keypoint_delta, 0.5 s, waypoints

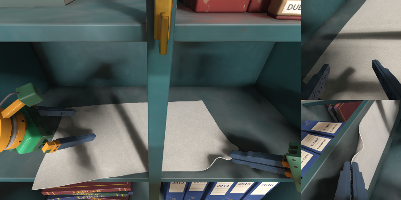R 206 327 202, -59 58 56, -42 -82 40, 2. L -177 283 264, 37 64 67, 69 29 -66, 80. Head 0 38. Camera 352, 0 61 79, 100 0 0

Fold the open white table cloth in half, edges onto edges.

R500500500498496502502504498 L449489470478525483536482503
